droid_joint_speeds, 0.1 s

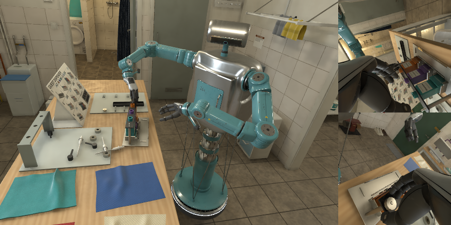R joints 105 72 -109 98 124 -59 -62, 441 -321 147, 0 -1 -100, 24 97 -1, 40, tips 15 19 124, 24 74 125, 6 74 125. L joints 62 41 -64 115 87 -35 -91, 465 -4 200, 70 -54 -47, 60 80 -2, 59, tips 15 -10 125, 24 -84 126, 7 -84 126. Torso joints 360. Base. Camera 1053 694 740, -58 -64 -49, -77 63 8

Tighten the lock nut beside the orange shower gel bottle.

[-0.11, -0.56, 0.06, -0.71, 0.37, -1.00, -1.44, 0.58, 0.000, 0.000, 0.000, 0.000, 0.000, 0.000, 0.000, 0.000, 0.000, -0.01, 0.00, 0.00, -0.01, 0.01, 0.00, -0.02, 0.38, 0.000, 0.000, 0.000, 0.000, 0.000, 0.000, 0.000, 0.000, 0.000, 0.004, 0.000, 0.000, 0.00]
